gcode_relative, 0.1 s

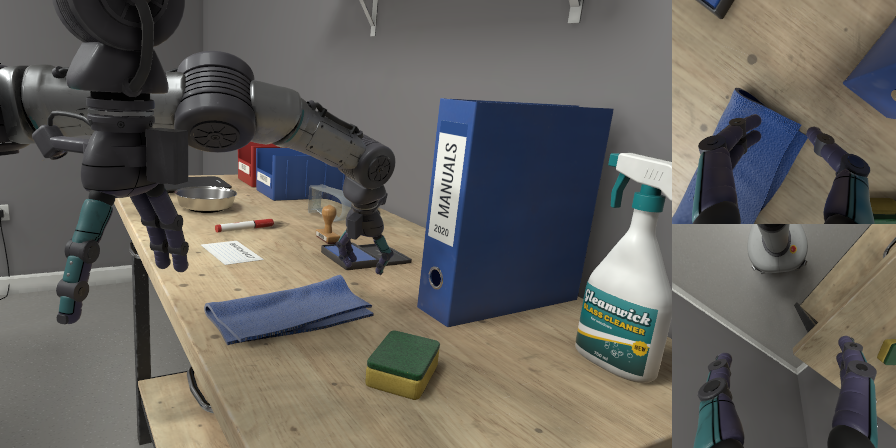R 326 21 202, 0 0 -100, 0 100 0, 83, tips 0 -50 96, 8 49 97, -8 49 97. L 366 503 70, -1 32 -95, 97 -22 -9, 37, tips 0 25 96, 8 -24 97, -8 -24 97. Camera 550 -258 337, -28 92 -26, 95 31 6

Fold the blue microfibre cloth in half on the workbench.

T2 G91 G1 X0.1 Y0.5 Z-0.1 A0.0 B0.0 C0.0 S37.8
